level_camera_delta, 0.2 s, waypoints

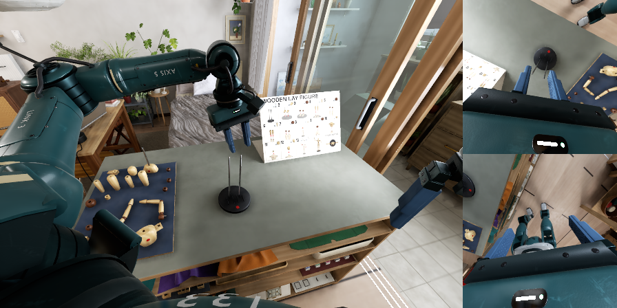R 268 207 99, 0 100 0, 85 0 -52, 110. L 22 278 393, 19 98 1, -90 18 -40, 35. Base. Head 31 38. Camera 570, 0 62 78, 100 0 0

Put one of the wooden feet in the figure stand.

L429561538494437492499 B500500500 E498500
